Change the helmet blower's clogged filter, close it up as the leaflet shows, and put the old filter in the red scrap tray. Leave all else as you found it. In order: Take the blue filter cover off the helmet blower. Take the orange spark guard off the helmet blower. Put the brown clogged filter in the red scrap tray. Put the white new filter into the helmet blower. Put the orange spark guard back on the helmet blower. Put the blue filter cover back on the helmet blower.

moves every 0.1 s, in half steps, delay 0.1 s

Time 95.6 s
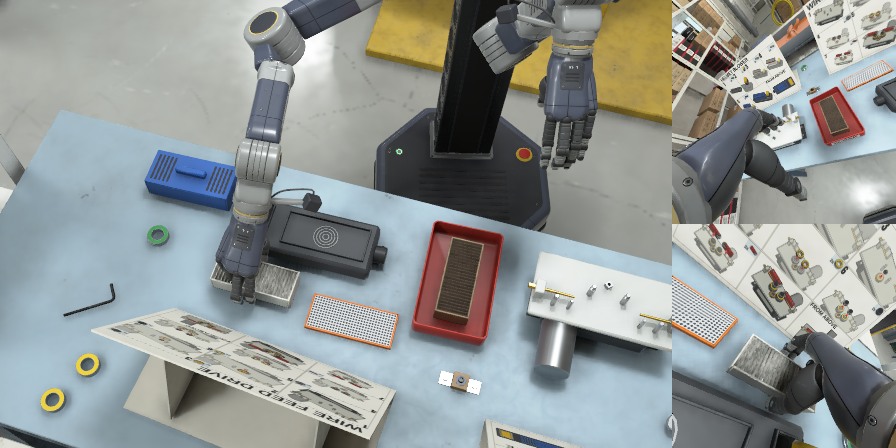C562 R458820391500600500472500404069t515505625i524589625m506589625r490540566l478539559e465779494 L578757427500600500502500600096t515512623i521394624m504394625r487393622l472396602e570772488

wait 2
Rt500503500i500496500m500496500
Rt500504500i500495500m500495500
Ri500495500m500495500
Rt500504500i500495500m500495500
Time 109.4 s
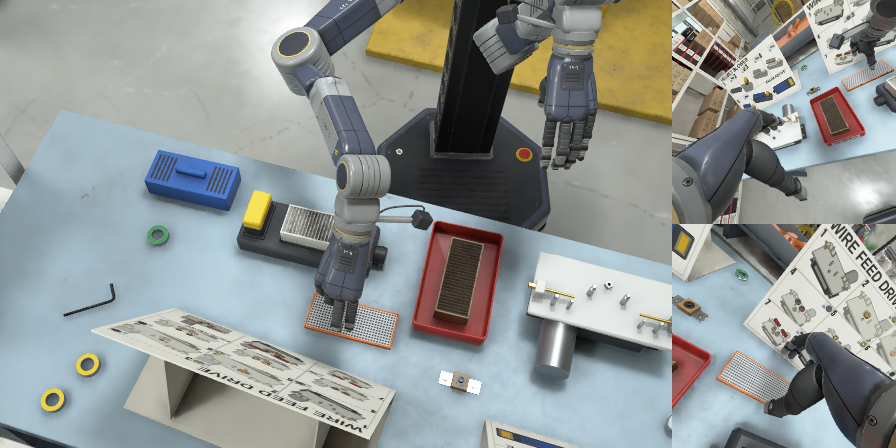C562 R502804373500600501475501403079t515499624i524594625m506594625r490540566l479539559e479767471 L578757427500600500502500600096t515512623i521394624m504394625r487393622l472396602e570772488

R501540503
R501538503e503514504
R504536502
R503530504
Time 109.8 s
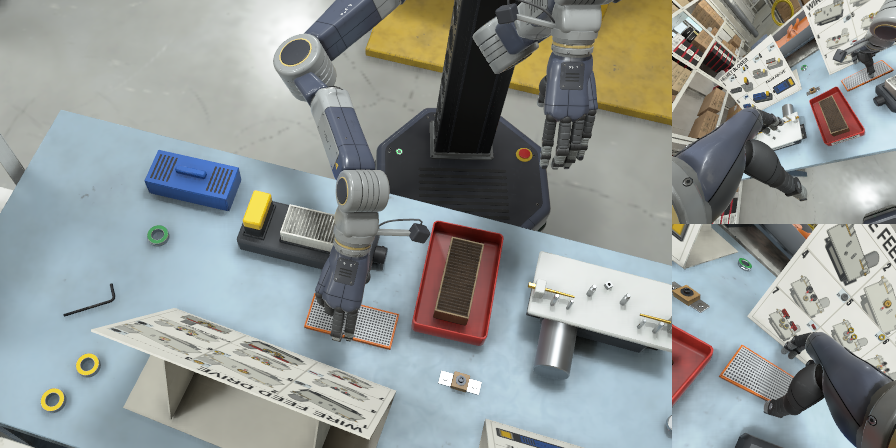C562 R502814373501600500474501403079t515499624i524594625m506594625r490540566l479539559e480772472 L578757427500600500502500600096t515512623i521394624m504394625r487393622l472396602e570772488

R505528504i500501500m500501500
R502522505
R502518505
R503514504
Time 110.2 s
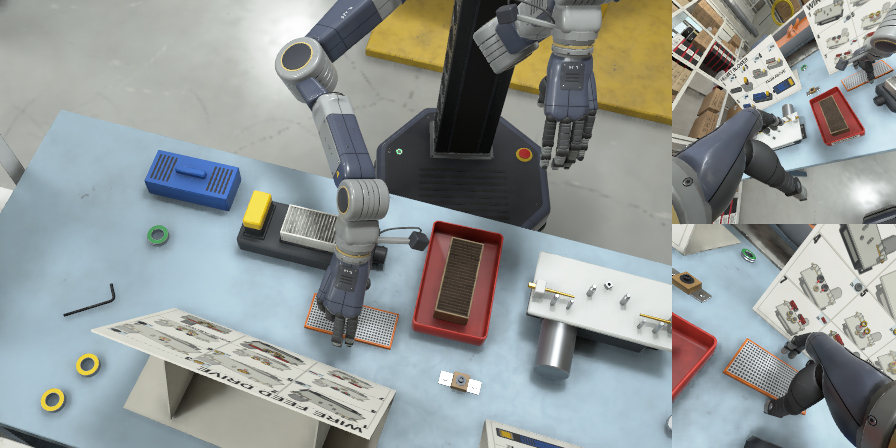C562 R502820373501600500474500403080t515499624i524594625m506594625r490540566l479539559e480775473 L578757427500600500502500600096t515512623i521394624m504394625r487393622l472396602e570772488

R504510502
R504506502
hold
R502498501
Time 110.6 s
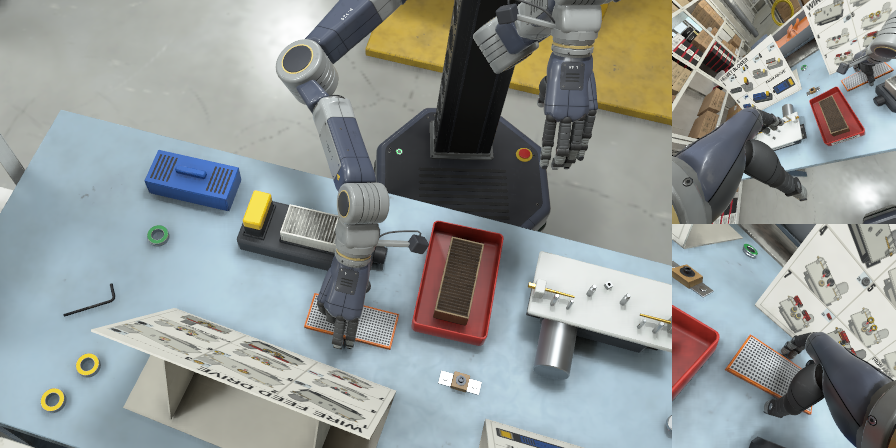C562 R502823373501600500474500403080t515499624i524594625m506594625r490540566l479539559e481777473 L578757427500600500502500600096t515512623i521394624m504394625r487393622l472396602e570772488

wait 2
Rt500504500i500496500m500496500
Rt500505500i500495500m500495500
Rt500505500i500495500m500495500
Rt500505500i500495500m500495500
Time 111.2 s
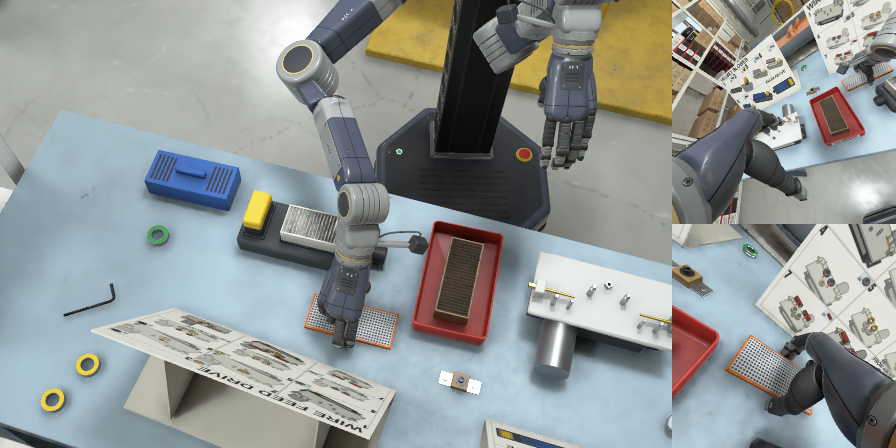C562 R502823373501600500474500403072t515503624i524590625m506590625r490540566l479539559e481777473 L578757427500600500502500600096t515512623i521394624m504394625r487393622l472396602e570772488

Rt500504500i500495500m500495500
Rt500504500i500495500m500495500
Rt500499500i500499500m500495500
Rt500506500i500498500m500498500
Rt500514500i499495500m500496500r500500498l500500498
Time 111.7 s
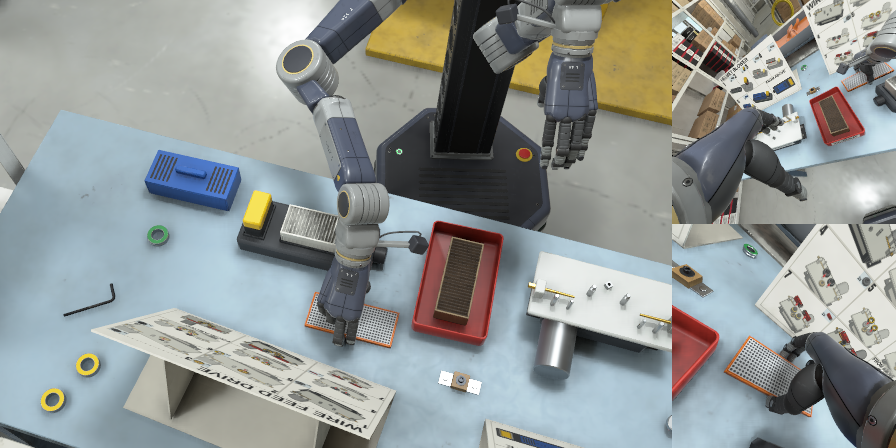C562 R502823373501600500474500403065t515506624i524586625m506585625r490540566l479539559e481777473 L578757427500600500502500600096t515512623i521394624m504394625r487393622l472396602e570772488

Rt500520499i499492500m500494499r500500497
Rm500493499r500500497l501500497
Ri500490499m500491498r500500497
Rr500500497l501500498
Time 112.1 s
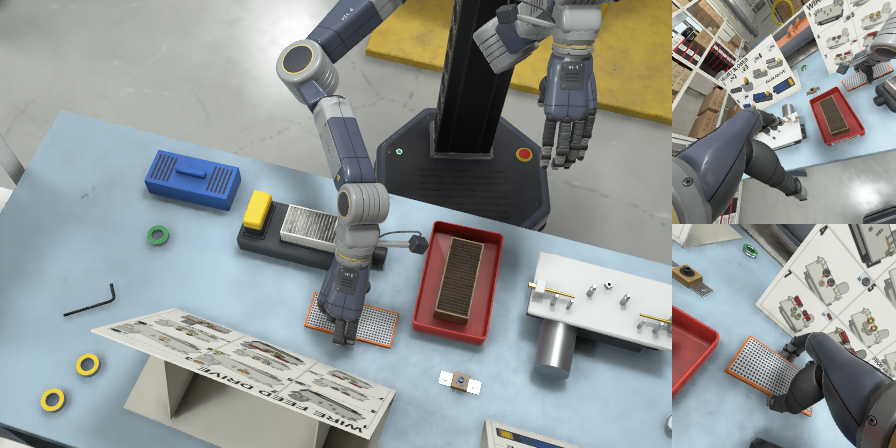C562 R502823373501600500474500403062t515508625i524585625m506586625r490540562l479539557e481777473 L578757427500600500502500600096t515512623i521394624m504394625r487393622l472396602e570772488

Rr500500497l500500498
hold
Rt501518498i499491500r500501497l500500498
R504496502
R502492501m500492499l500501498
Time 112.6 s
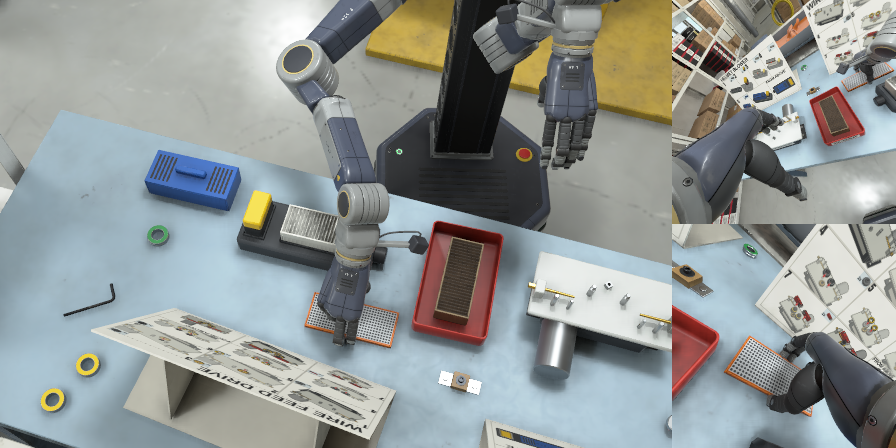C562 R502823373501600500474500403062t515508625i524585625m506585625r490540559l479539554e481777473 L578757427500600500502500600096t515512623i521394624m504394625r487393622l472396602e570772488

R502488501
R501486503r499501499
R503482504
R503480504t502518499r500501499l500501499
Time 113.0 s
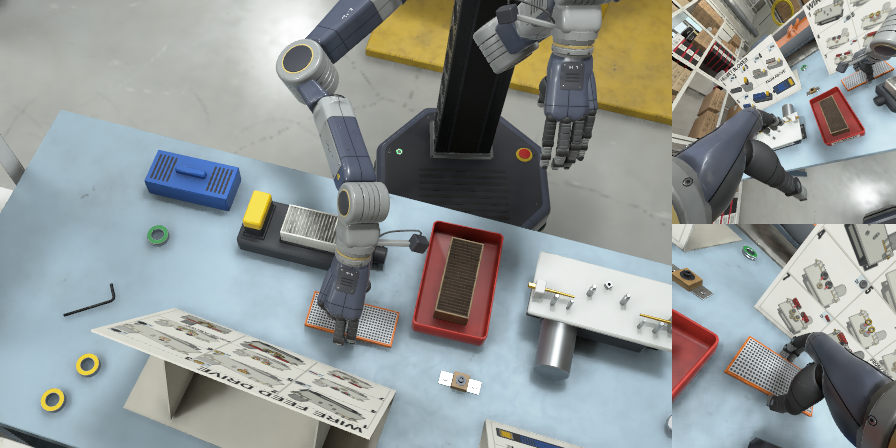C562 R502822373501600500474500403062t515508624i524585625m506585625r490541557l479540552e481776473 L578757427500600500502500600096t515512623i521394624m504394625r487393622l472396602e570772488

R504482502
R502484501
Rr499502499
hold
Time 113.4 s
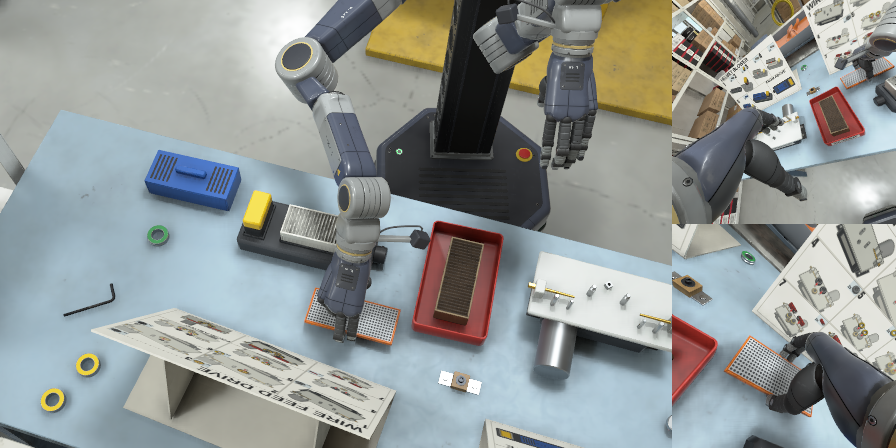C562 R502818373500600500474500403062t516508624i524585625m506585625r490542556l478541551e480775472 L578757427500600500502500600096t515512623i521394624m504394625r487393622l472396602e570772488

hold
hold
R503492504
R501486503
R501480503
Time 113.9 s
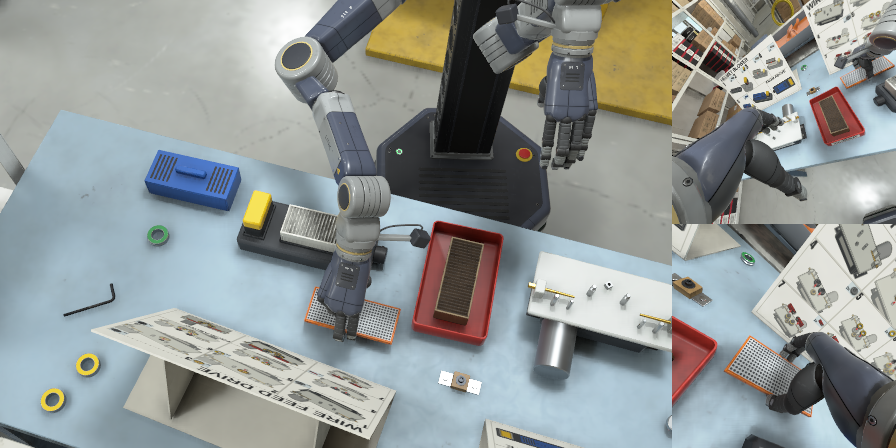C562 R502817373501600500474500403062t516508624i524585625m506585625r490543556l478541551e480774472 L578757427500600500502500600096t515512623i521394624m504394625r487393622l472396602e570772488

R502474501e498482495
R502464501
R501456503
R503446504
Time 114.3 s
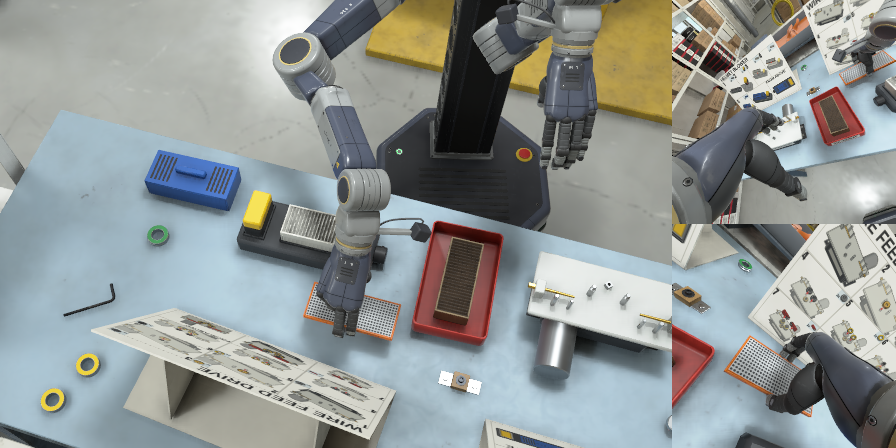C562 R502811373501600500474500403062t516508624i524585625m506585625r490543556l478541551e480771472 L578757427500600500502500600096t515512623i521394624m504394625r487393622l472396602e570772488

R503440504
R500436509
R496440518e489470504
R489458537
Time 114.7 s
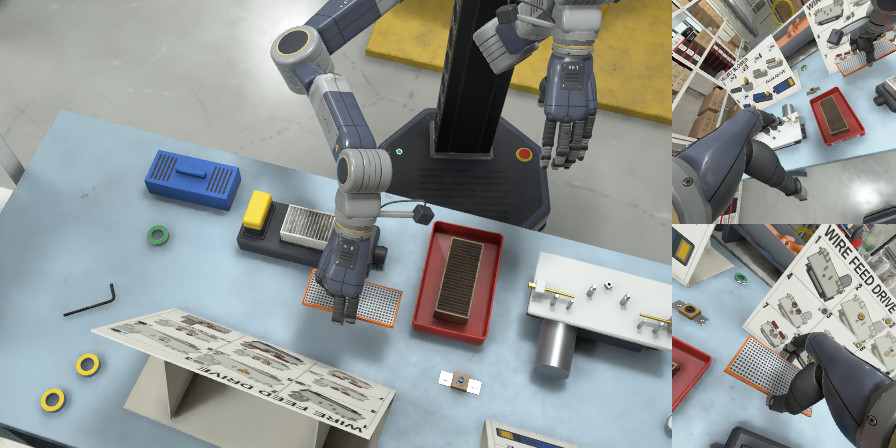C562 R502798374501600500474500403062t516508624i524585625m506585625r490543556l478541551e479766471 L578757427500600500502500600096t515512623i521394624m504394625r487393622l472396602e570772488

R483476554t500518499
R481488562
R481496564501500498500
R481498562e467510546
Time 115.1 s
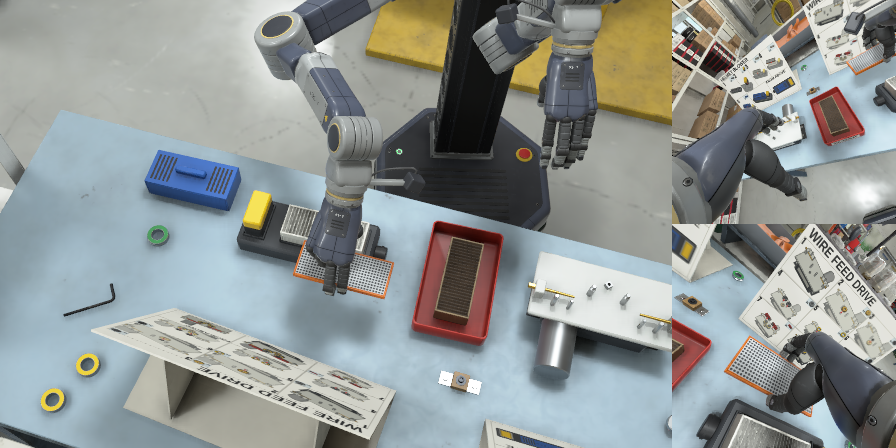C562 R498793386501600500474500403062t515508625i524585625m506585625r490543556l478541551e472765478 L577757427500600500502500600096t515512623i521394624m504394625r487393622l472396602e570772488

R480498559
R483500558
R485500555503498499500
R487498549
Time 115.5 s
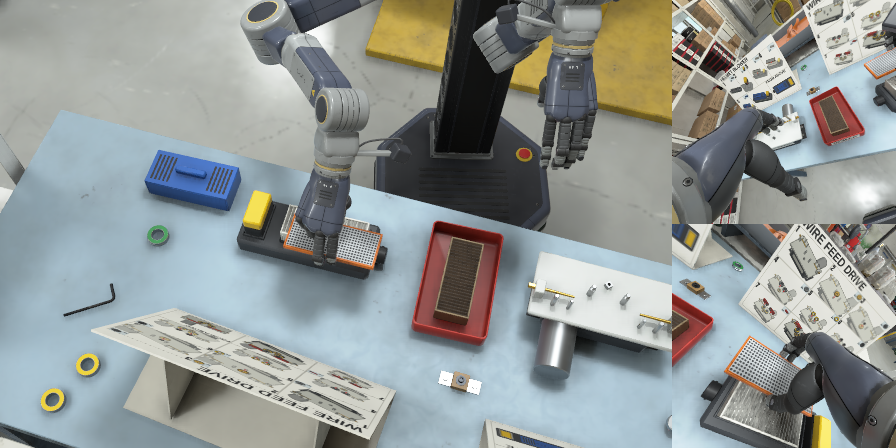C562 R493794399501600500474500403062t515508625i524585625m506585625r490543556l478541551e464768489 L578757427500600500502500600096t515512623i521394624m504394625r487393622l472396602e570772488

R489502546e483506536
R491506538
R493512532
R496520522
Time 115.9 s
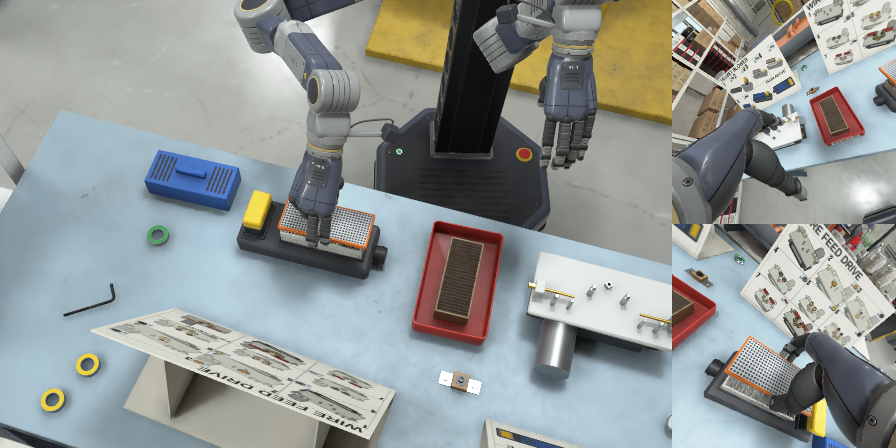C562 R490795408501600501475501403062t515508625i524585625m506585625r490543556l478541551e460770497 L578757427500600500502500600096t515512623i521394624m504394625r487393622l472396602e570772488

R498524514
R501524507
R501524503
R501518503
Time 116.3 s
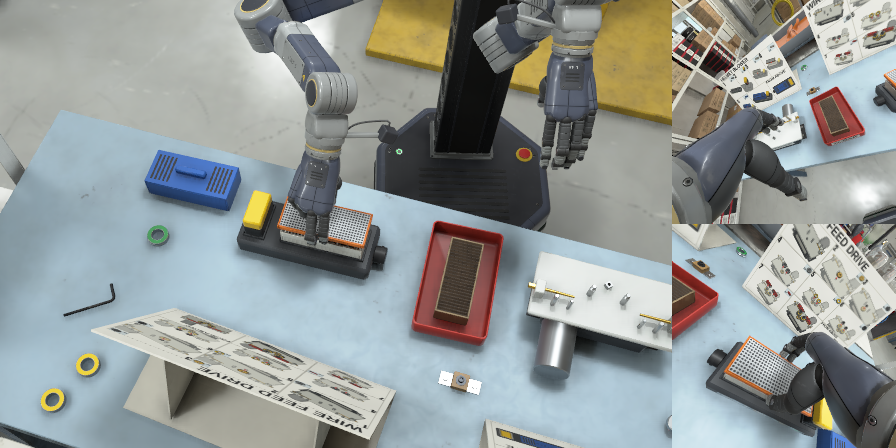C562 R490801410502600501475501403062t515508625i524585625m506585625r490543556l478541551e460774501 L578757427500600500502500600096t515512623i521394624m504394625r487393622l472396602e570772488

R504512502
R504506502
R502502501
hold
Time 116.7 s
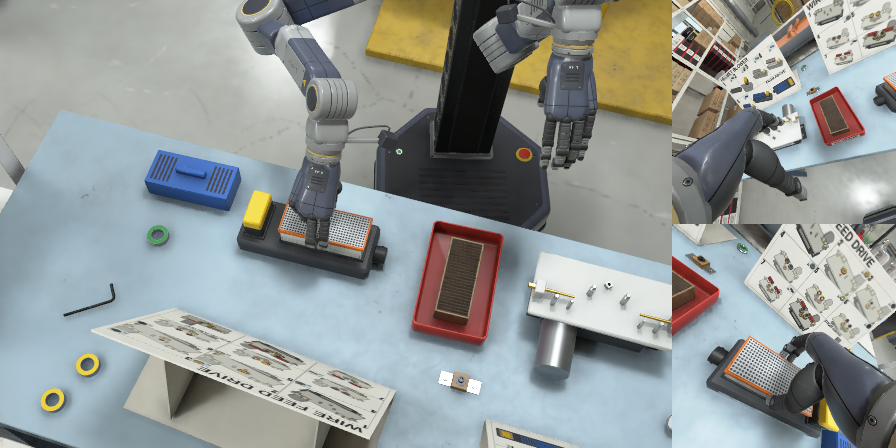C562 R490803410502600501475501403062t515508625i524585625m506585625r490543556l478541551e460776502 L578757427500600500502500600096t515512623i521394624m504394625r487393622l472396602e570772488

hold
R501500503
R501502503500502500500
R501502503
R503502504
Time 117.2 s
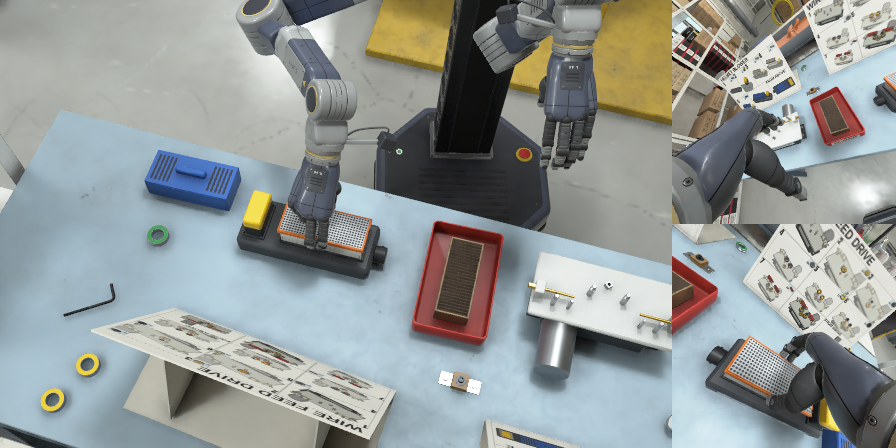C562 R489804410502600501474501403062t515508625i524585625m506585625r490543556l478541551e460776502 L578757427500600500502500600096t515512623i521394624m504394625r487393622l472396602e570772488

R503502504e497496501
R504502502
R504502502
hold
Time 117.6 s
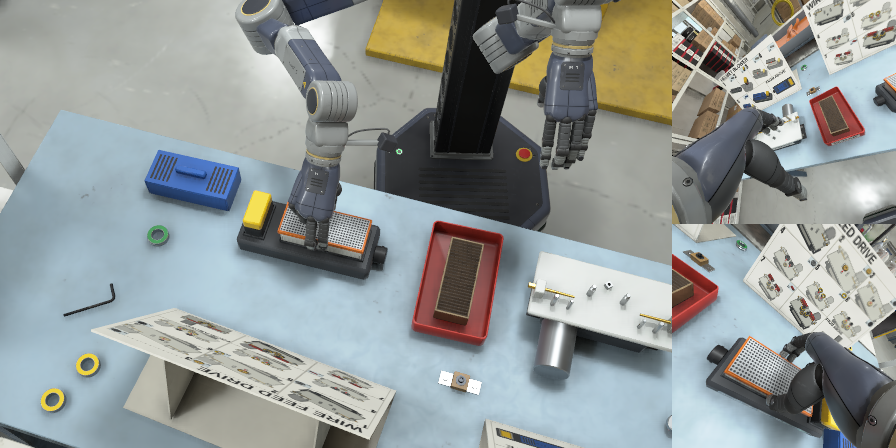C562 R489805410502600501474502403062t515508625i524585625m506585625r490543556l478541551e460776502 L578757427500600500502500600096t515512623i521394624m504394625r487393622l472396602e570772488

R501500503
R501502503
hold
hold
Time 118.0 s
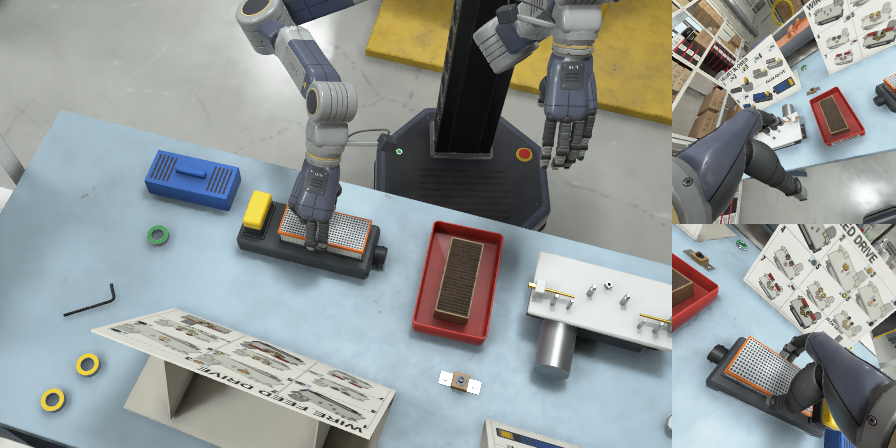C562 R489806410502600501474501403062t515508625i524585625m506585625r490543556l478541551e460777502 L578757427500600500502500600096t515512623i521394624m504394625r487393622l472396602e570772488

R502500501
hold
hold
R502500501
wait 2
Rt501509500i500496500m500496500
Rt500501500i500500501m500499500
R502500501t500499500i500502500m500502500
Rt500498500i500503500m500503500
Rt500497500i500504500m500504500
R502498501t500493500i500508500m500507500r500499502l500499502
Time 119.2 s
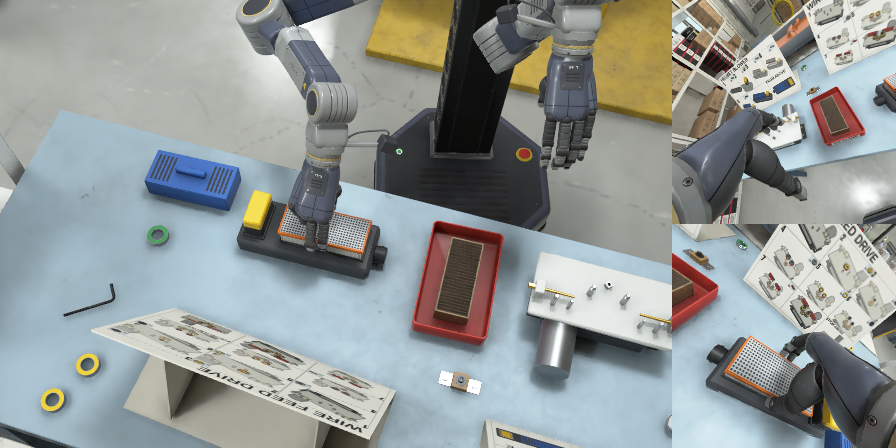C562 R489806410502600501474502403067t515505625i524588626m506588625r490543556l478541551e460777502 L578757427500600500502500600096t515512623i521394624m504394625r487393622l472396602e570772488

Rt500493500i500508500m500508500r501496503l501497503
Rr500499505l501498505
Rm500502500r500499503l500499503
Rr500501505l500500502
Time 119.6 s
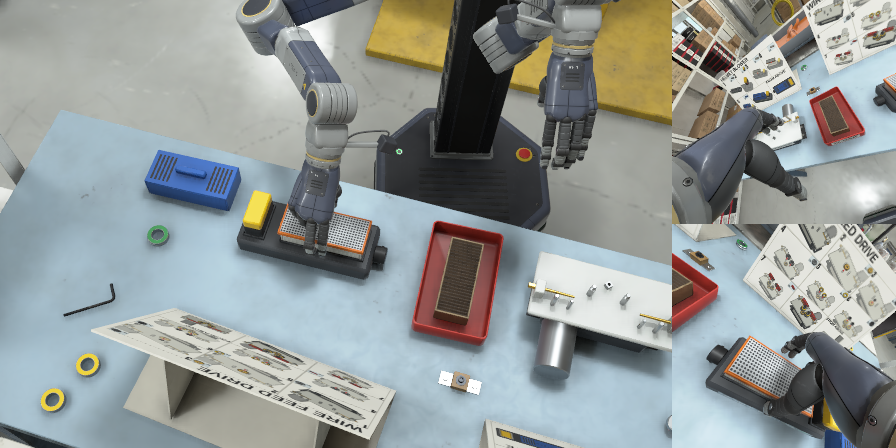C562 R489806410502600501474502403083t515498625i524596626m506596625r490541560l479539555e460777502 L578757427500600500502500600096t515512623i521394624m504394625r487393622l472396602e570772488

Rl500500502
hold
Rr500500502l501500502
hold
Rr500499501l500500502
R502494501r500499501
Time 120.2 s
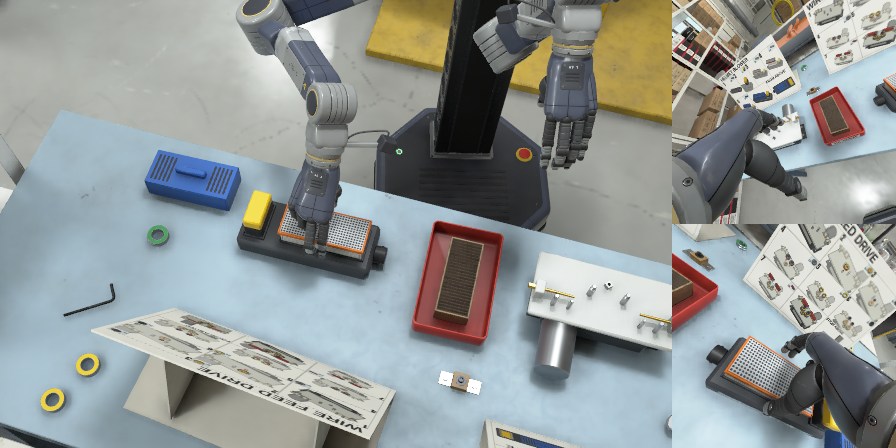C562 R489806410502600501474501403083t515498625i524596626m506596625r490541565l479539558e460777502 L578757427500600500502500600096t515512623i521394624m504394625r487393622l472396602e570772488

R502484501
R502472501
R504462502
R499452506t500499500m500501500
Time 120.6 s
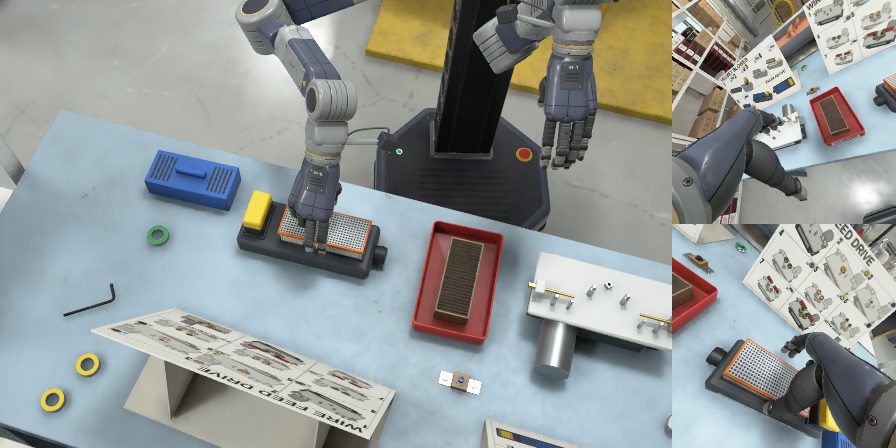C562 R489803410502600501474501403083t515498625i524596626m506596625r490540566l478539560e460775501 L578757427500600500502500600096t515512623i521394624m504394625r487393622l472396602e570772488

R490440511e491468500
R470448521t500498500i500502500m500502500
R442470534
R422486542t500498500i500503500m500503500
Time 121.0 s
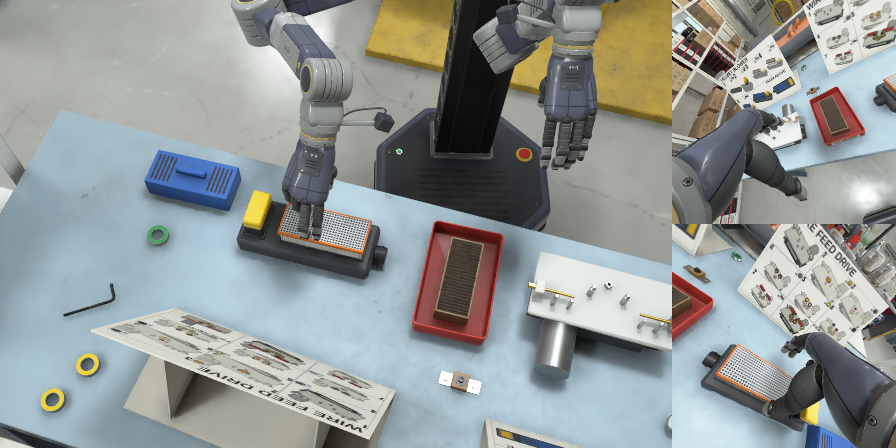C562 R486792412501600501474501403085t515496625i524597626m506597625r490540566l478539560e458769502 L578757427500600500502500600096t515512623i521394624m504394625r487393622l472396602e570772488

R414496545e485508564
R413500547t500497500i500502500m500503500
R414500545499500502500
R417500544t500498500i500502500m500502500e497508552
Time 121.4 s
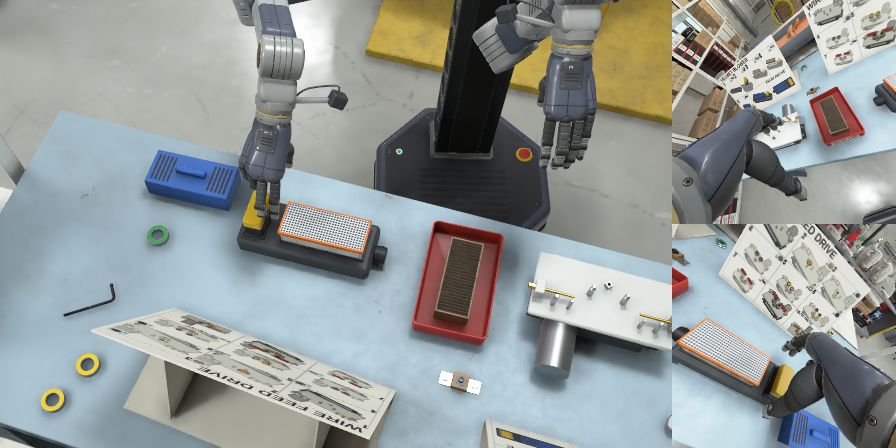C562 R467790421502600501474501403092t515493624i524600626m506600625r490540566l478539560e455771515 L577757427500600500502500600096t515512623i521394624m504394625r487393622l472396602e570772488

R418496545
R418496545499498502500
R417500544
R415504544e500500529
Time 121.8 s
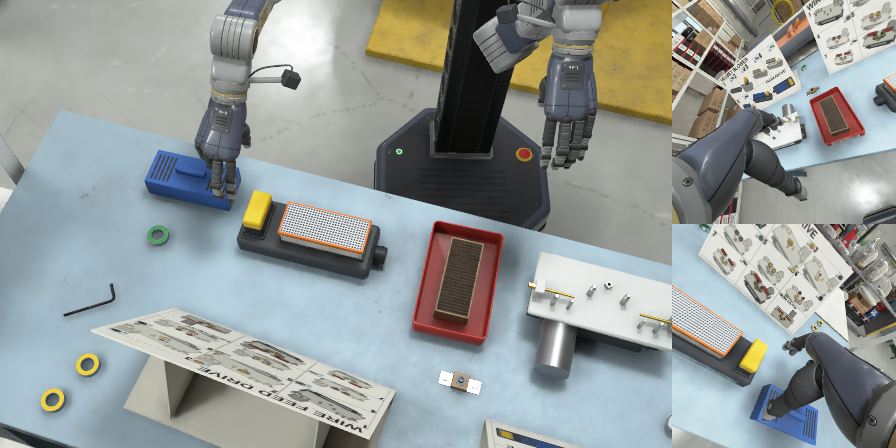C562 R448790431501600500475500403095t515492624i524602625m506602625r490540566l478539560e455773526 L578757427500600500502500600096t515512623i521394624m504394625r487393622l472396602e570772488

R417504540
R430516535
R449542529
R469560518
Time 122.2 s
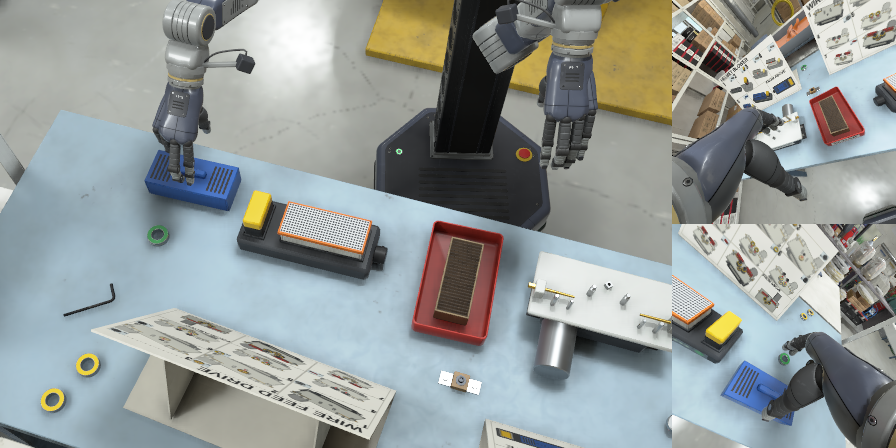C562 R429793439501600500475500403095t515492624i524602625m506602625r490540566l478539560e455774531 L578757427500600500502500600096t515512623i521394624m504394625r487393622l472396602e570772488

R489562510e510530511
R500556504
R503548504
R503544504
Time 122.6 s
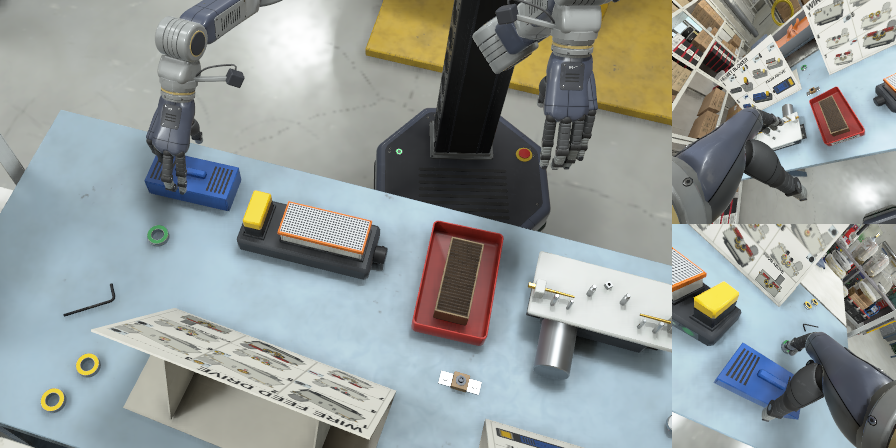C562 R425806441501600500475500403095t515492624i524602625m506602625r490540566l478539560e457781534 L578757427500600500502500600096t515512623i521394624m504394625r487393622l472396602e570772488

R503536504
R503528504
R503524504
R502518501
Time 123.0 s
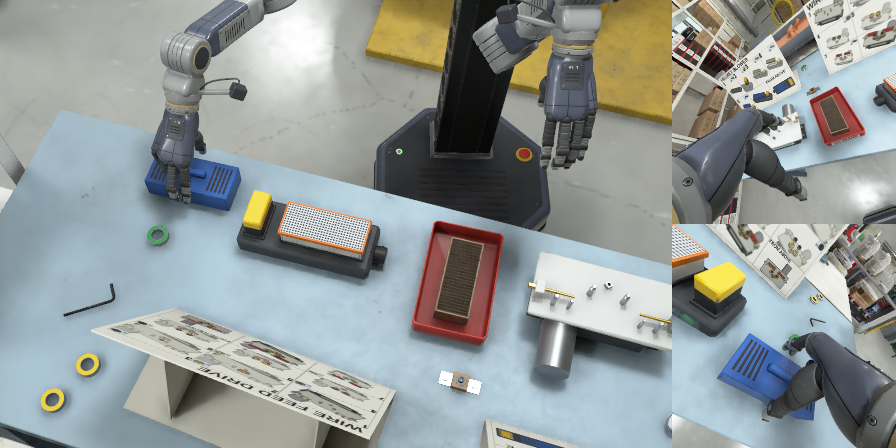C562 R425815442501600500475500403095t515492624i524602625m506602625r490540566l478539560e460786535 L578757427500600500502500600096t515512623i521394624m504394625r487393622l472396602e570772488

R502512501
R502506501
hold
hold
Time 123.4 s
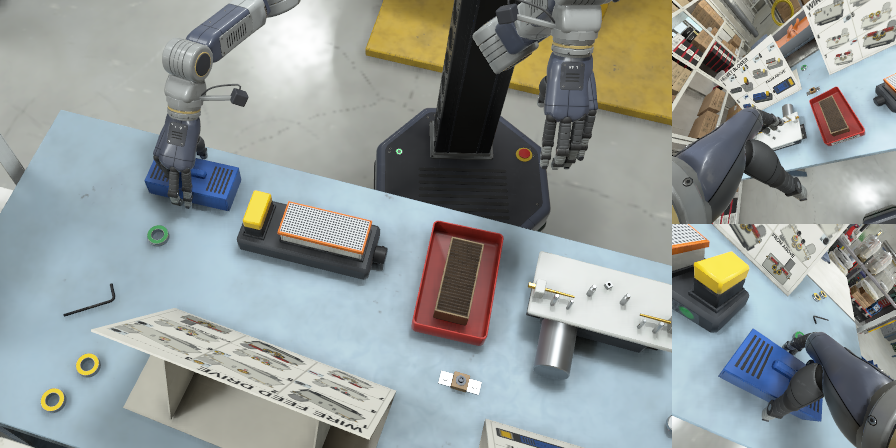C562 R425818442501600500475500403095t515492624i524602625m506602625r490540566l478539560e461788535 L578757427500600500502500600096t515512623i521394624m504394625r487393622l472396602e570772488

hold
Rt500505500i499496500m500495500
hold
Rt500505500i500496500m500495500
Rt500505500i500496500m500495500
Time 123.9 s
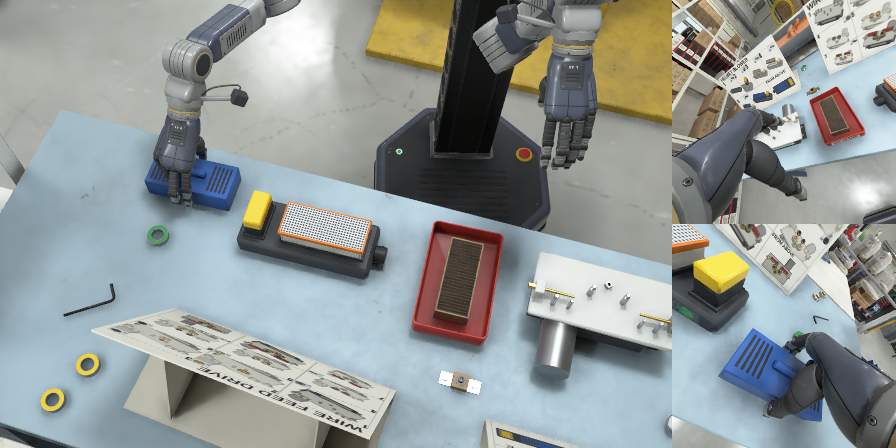C562 R425818442501600500475500403086t515496624i523598626m506597625r490540566l478539560e461788535 L578757427500600500502500600096t515512623i521394624m504394625r487393622l472396602e570772488

Rt500505500i500496500m500495500
Rt500505500i500496500m500495500
Rt500505500i500497500m500495500
Rt500505500i500497500m500495500
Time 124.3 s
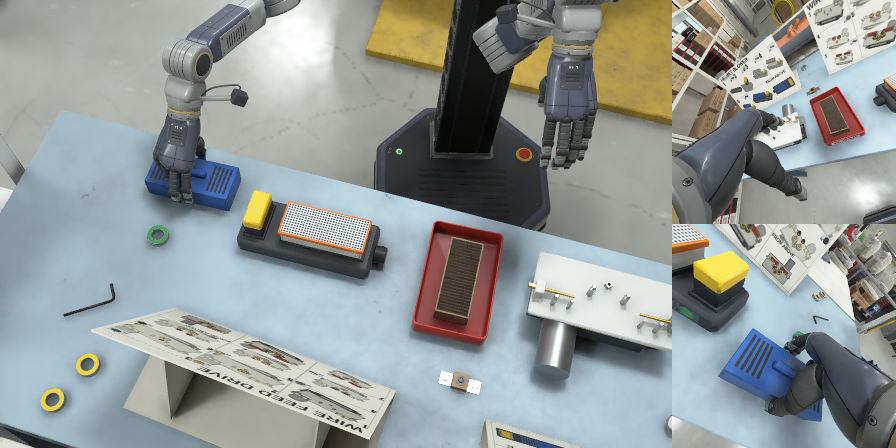C562 R425818442501600500475500403075t515502624i523593626m506591625r490540566l478539560e461788535 L578757427500600500502500600096t515512623i521394624m504394625r487393622l472396602e570772488

Rt499500500i500497500m500499500
Rt500499500i500497500
Ri500496500
Rt500501500i500501500
Rt501517500i500495500m500492499r500500499l501500499
Rt502534497i499486500m500485498r500500497l501500497
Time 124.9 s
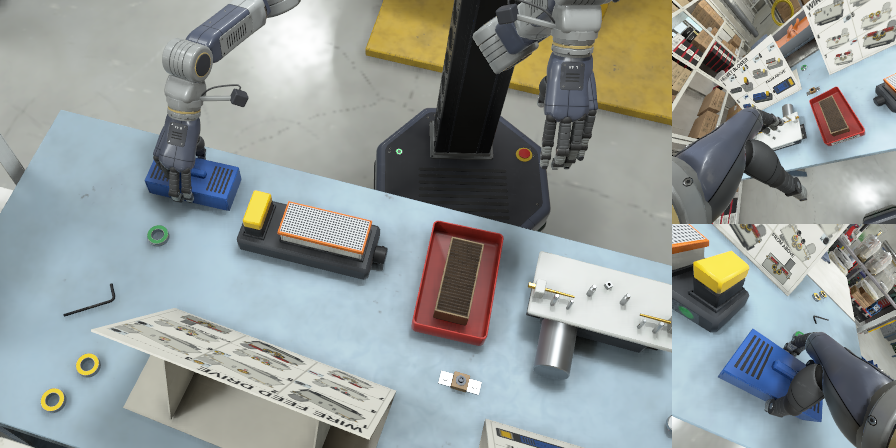C562 R425818442501600500475500403073t515502624i523590626m506590625r490540566l478539560e461788535 L578757427500600500502500600096t515512623i521394624m504394625r487393622l472396602e570772488

Rt503544492i499479499m500479496
Rt502542492m499478496r500500497l501500497
Rt502543491i499477498m499477496r500500497l501500497
Rr500500497
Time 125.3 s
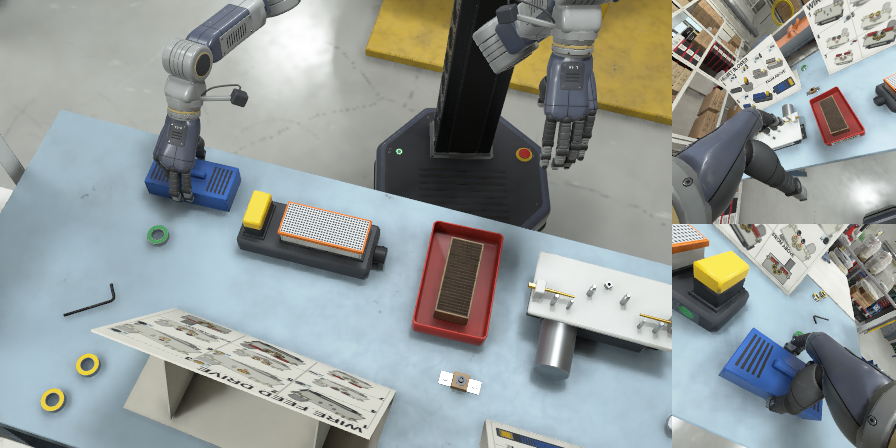C562 R425818442501600500475500403068t515506625i524589626m506590625r490540562l479539556e461788535 L578757427500600500502500600096t515512623i521394624m504394625r487393622l472396602e570772488

Rr500500497l500500498
R501496503
R502490501i498477498r500501497l500501498
R504480502e494486499
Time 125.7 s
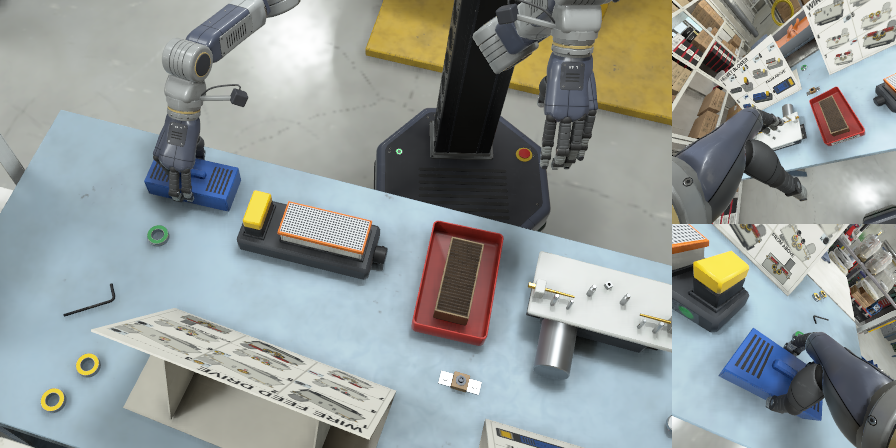C562 R425818442501600500475500403068t515506625i524589626m506589625r490540559l479539554e460788535 L578757427500600500502500600096t515512623i521394624m504394625r487393622l472396602e570772488

R504472502
R501466503r499501499l500501499
R502460501
R501450498
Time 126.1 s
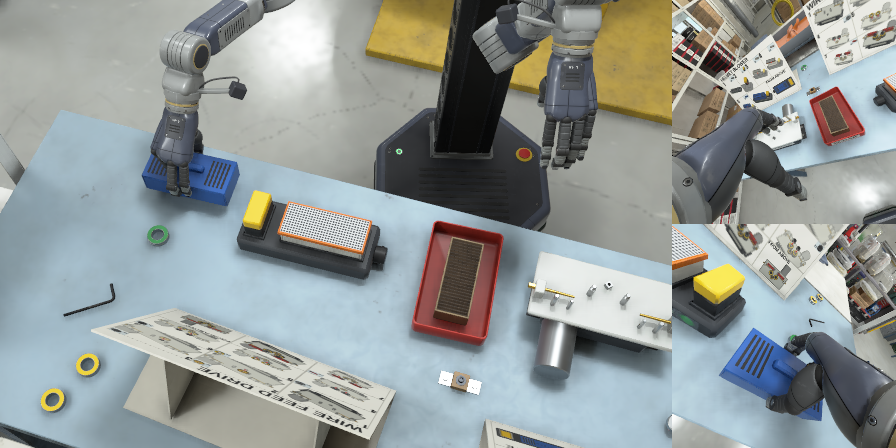C562 R425812442500600500475500403068t515506625i523589626m506589625r490541557l479541552e459785535 L578757427500600500502500600096t515512623i521394624m504394625r487393622l472396602e570772488

R503442499r500501499l500501499
R503430499e485458490
R503422499
R510420498
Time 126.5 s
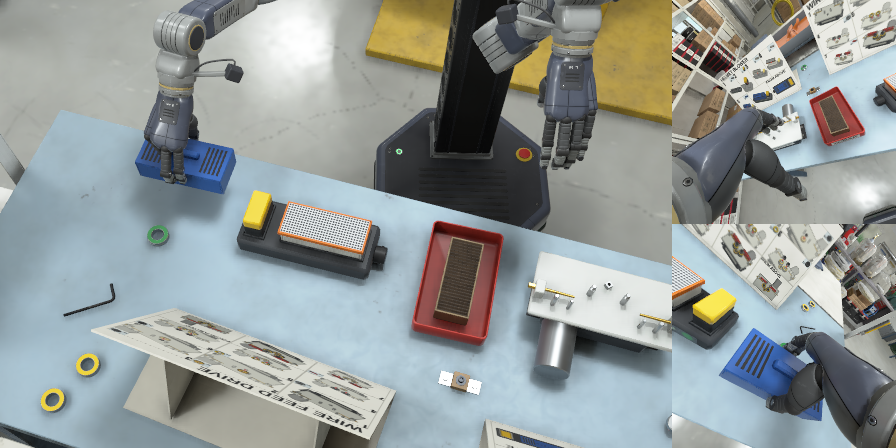C562 R425799441500600500475500403068t515506625i523589626m506589625r490542556l478542551e456778533 L578757427500600500502500600096t515512623i521394624m504394625r487393622l472396602e570772488

R525426494
R546444487e493470488
R565470476
R574490467
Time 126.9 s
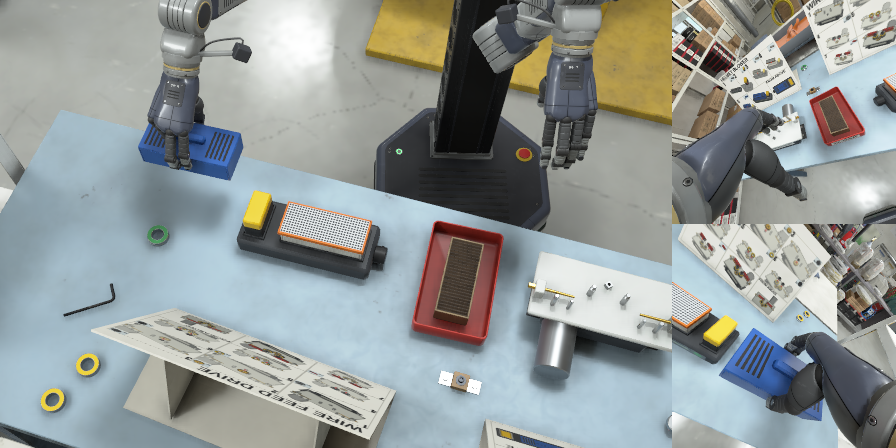C562 R432785438500600500475500403068t515506625i523589626m506589625r490542556l478542551e454770531 L578757427500600500502500600096t515512623i521394624m504394625r487393622l472396602e570772488

R574500462e499498475
R574502460
R578500462
R582498464
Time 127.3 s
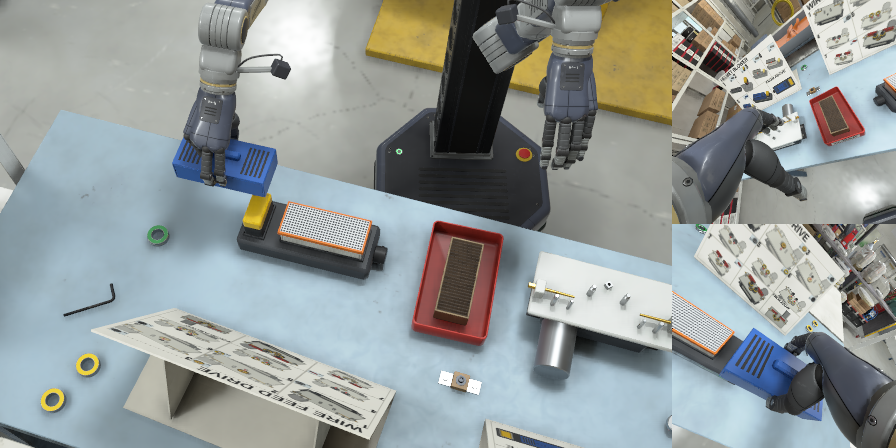C562 R448785429500600500475500403068t515506625i523589626m506589625r490542556l478542551e454769525 L578757427500600500502500600096t515512623i521394624m504394625r487393622l472396602e570772488

R578498466e501492461
R573498468
R568500473
R565500476
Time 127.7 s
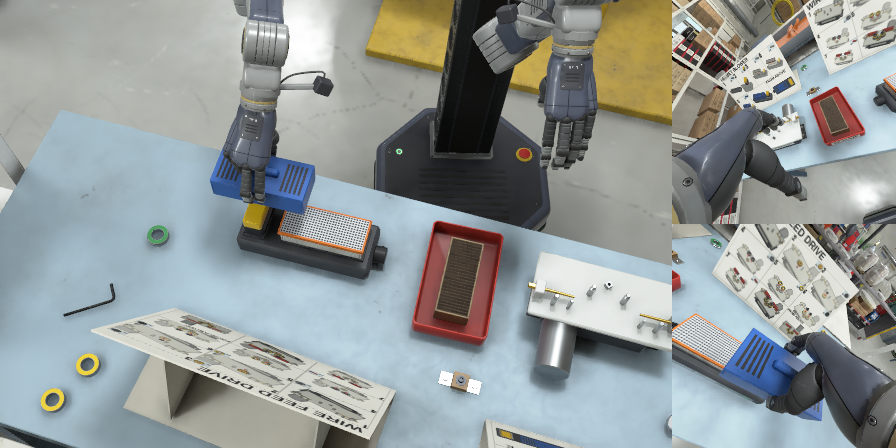C562 R465785422500600500475500403068t515506625i523589626m506589625r490542556l478542551e454768517 L578757427500600500502500600096t515512623i521394624m504394625r487393622l472396602e570772488

R560498476e507490463
R556498476
R554498475
R551498476
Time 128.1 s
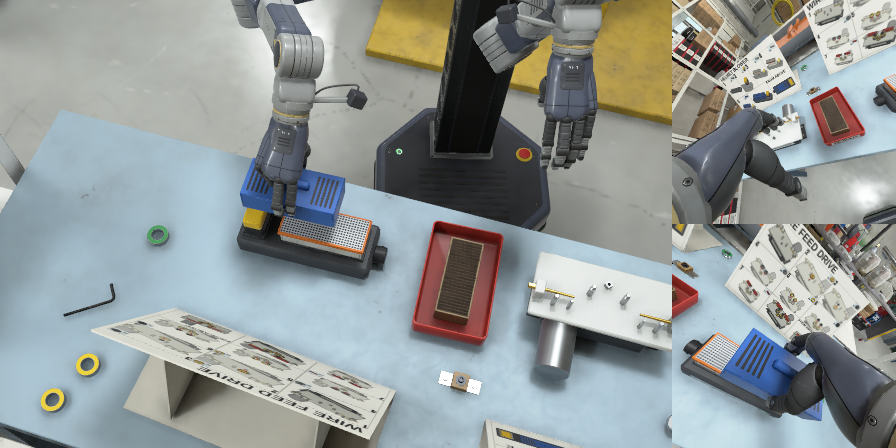C562 R478786416500600500475500403068t515506625i523589626m506589625r490542556l478542551e456767509 L578757427500600500502500600096t515512623i521394624m504394625r487393622l472396602e570772488

R549500481
R542506487e508494473
R534514490
R523522493
